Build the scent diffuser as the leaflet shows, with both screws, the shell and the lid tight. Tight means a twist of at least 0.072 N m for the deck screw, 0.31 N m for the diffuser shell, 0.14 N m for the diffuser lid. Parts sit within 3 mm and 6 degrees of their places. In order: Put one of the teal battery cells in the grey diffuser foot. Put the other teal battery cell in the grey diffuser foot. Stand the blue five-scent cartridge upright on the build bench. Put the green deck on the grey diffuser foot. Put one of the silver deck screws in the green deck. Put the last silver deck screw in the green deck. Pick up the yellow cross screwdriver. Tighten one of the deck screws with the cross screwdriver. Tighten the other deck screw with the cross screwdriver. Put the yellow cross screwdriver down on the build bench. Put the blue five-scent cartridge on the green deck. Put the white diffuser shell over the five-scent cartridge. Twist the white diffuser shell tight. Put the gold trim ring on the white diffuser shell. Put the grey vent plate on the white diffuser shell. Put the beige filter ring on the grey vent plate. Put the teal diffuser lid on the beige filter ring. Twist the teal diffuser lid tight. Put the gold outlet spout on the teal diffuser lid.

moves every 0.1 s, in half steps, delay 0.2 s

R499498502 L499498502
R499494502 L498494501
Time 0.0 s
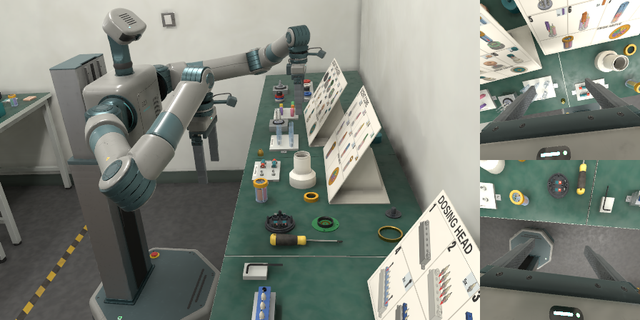C526 R464648528500600500482500402128e424618464 L544648646500600500482500402128e507616714

R498486501e504490499 L498486501e501488498
R498470501e502474499 L498472501e501474498
R496456501e502458499 L496456501e501458498
R497442503e502444501 L497442503e501446498
R497430503e505436503 L497428503e501434498
R499420502e507432504 L499420502e502430493
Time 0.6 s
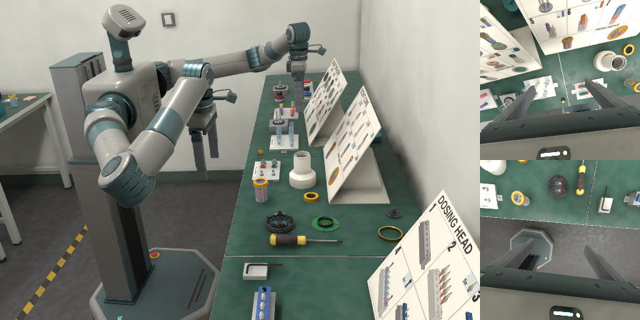C526 R464644528500600500482500402128e424615464 L544644646500600500482500402128e507612714

R499428502e507438502 L498428501e503436495
R499432502e505440503 L498434501e503438495
R498438501e502442501 L498440501e501442498
R498436501e502442501 L499438502e501440498
R498440501e502442501 L499438502e501442498
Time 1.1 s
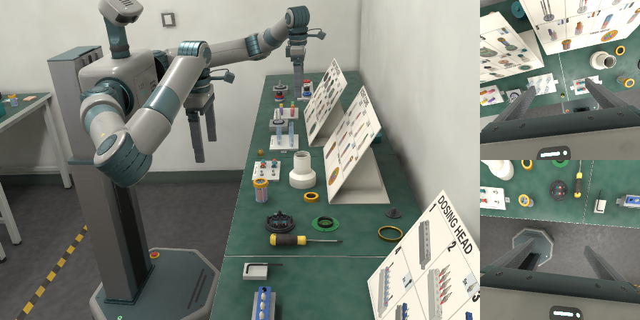C526 R464630528500600500482500402128e425602464 L544630646500600500482500402128e507599714

R499440502e502442501 L497438503e501440498
R499438502e502440501 L496438501e501440498
R499436502e502440501 L496436501e501438498
R497436503e502440501 L498436501e501440498
R497442503e500444500 L499444502e501444498
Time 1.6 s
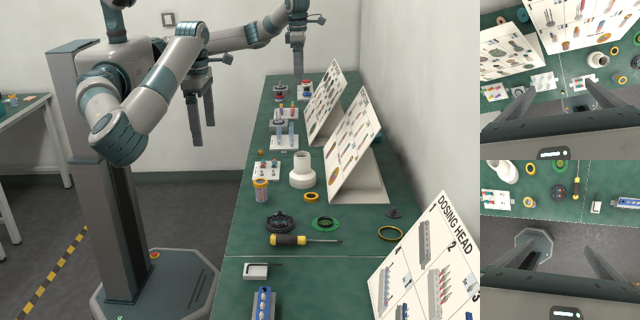C526 R464618528500600500482500402128e425589464 L544618646500600500482500402128e507587714

R497454503e500452500 L499456502e500454500
R498470501e500468500 L499472502
hold
hold
hold
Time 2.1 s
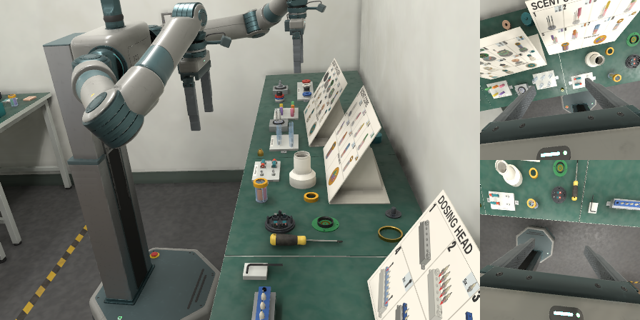C526 R464608528500600500482500402128e424579464 L544608646500600500482500402128e507576714

hold
hold
E504509
E512528
E520547
E521551
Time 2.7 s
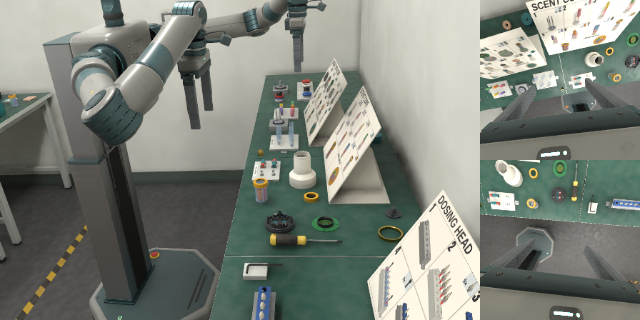C526 R464607528500600500482500402128e424578464 L544608646500600500482500402128e507575714

E515537
hold
hold
hold
hold
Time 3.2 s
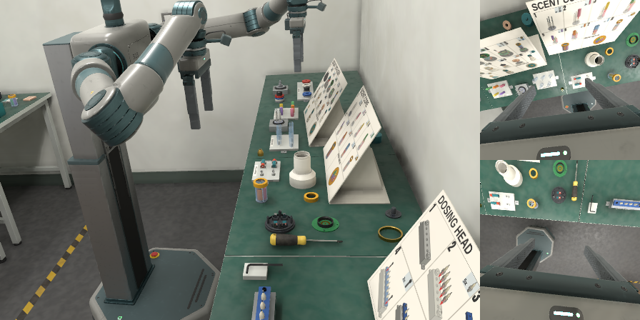C526 R464607528500600500482500402128e424578464 L544608646500600500482500402128e507575714

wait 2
L494506499500504500460
L487518496500510500460e497500507
L476544490500524500460e495498515
L465568484500540500460e492494522
L451594477500554500460e491498526
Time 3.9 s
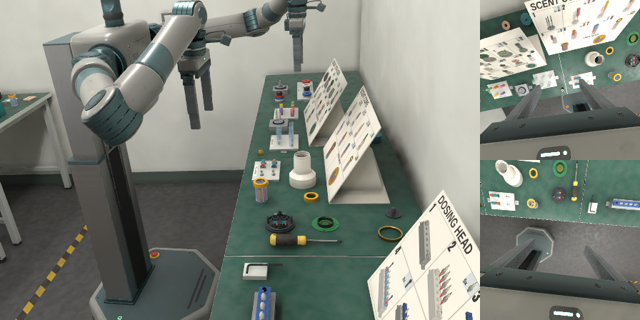C526 R464607528500600500482500402128e424578464 L543609645500600500480500402087e507576714

L442614472498562500475e493518520
L435624469498568500500
L431630470498570500500
L431630468498572500500
L431628468498572500500
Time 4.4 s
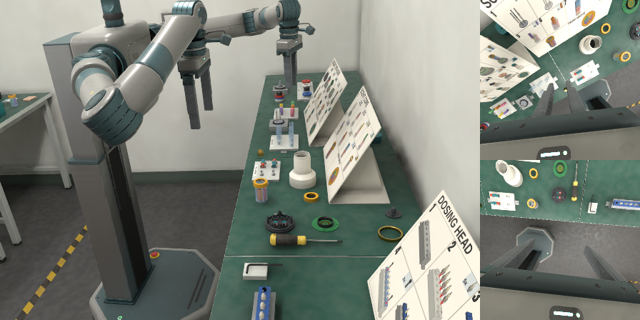C526 R464607528500600500482500402128e424578464 L534627641500600501447501415030e506577719

L431632466500572500500
L429634466500572500500
L429636466500572500500e498574476
L431634466498572500500e495572474
L431630466498572502500e491582471
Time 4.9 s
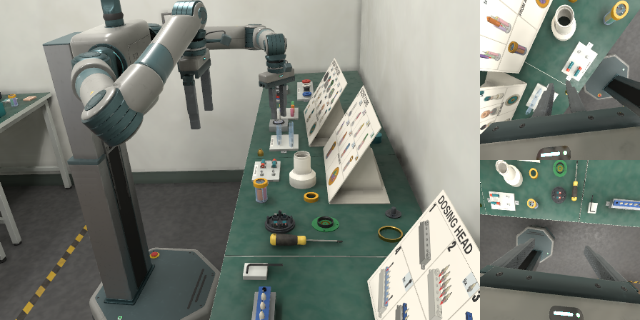C526 R464607528500600500482500402128e424578464 L521654634500600501413501451030e505592717

L431624466498570500500e488584470
L440606472498560500500
L453582478498546500500
L469552487500530500500
L482530493500518500500
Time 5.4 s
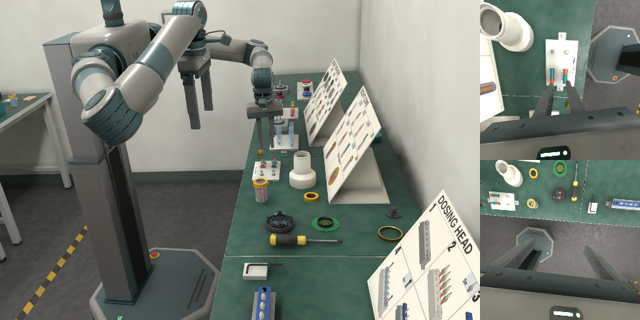C526 R464607528500600500482500402128e424578464 L508680627500600500400500497030e504608712

L489514498
hold
hold
hold
hold
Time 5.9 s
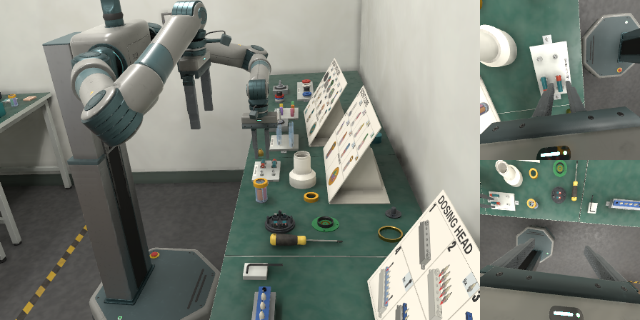C526 R464607527500600500482500402128e424578464 L504687625499600500401499511030e503612709

hold
L499496504
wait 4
L498502502
L499508504
L499520506
L499530506
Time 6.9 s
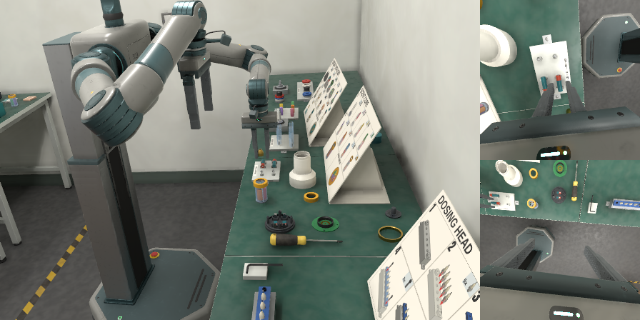C526 R464607527500600500482500402128e424578464 L504687625500600500401499511030e503612710

L501534504
L501530504
L500520502500502498500
L498510502
hold
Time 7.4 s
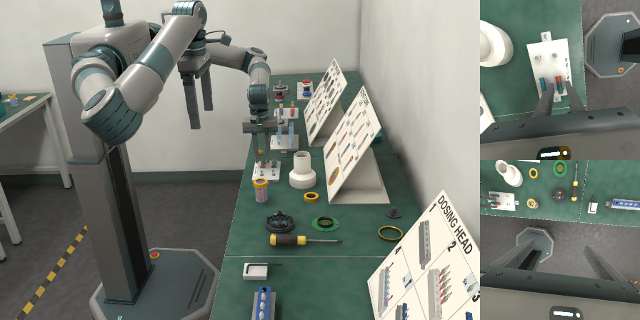C526 R464607527500600500482500402128e424578464 L504693626499600500401499511030e502615710

hold
hold
L498498500498500500470
hold
hold
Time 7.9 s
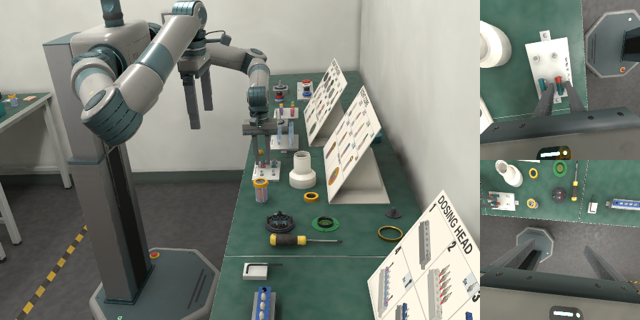C526 R464607527500600500482500402128e424578464 L504694626500600500401500512028e502615710

hold
hold
L496492503
L496484503
L496474503
L496464503
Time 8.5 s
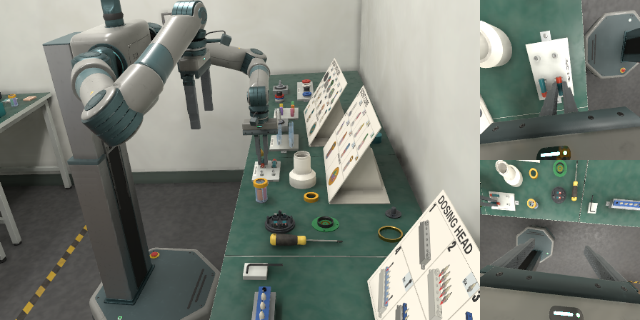C526 R464607527500600500482500402128e424578464 L504694626500600500401500512013e501615710

L498442500
L498422498
L496410499
L498412502
L496434503
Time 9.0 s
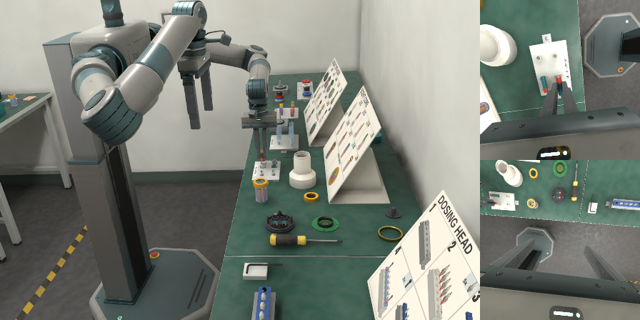C526 R464607528500600500482500402128e424578464 L504685626500600499401500512013e503611711

L498458502
hold
hold
hold
hold
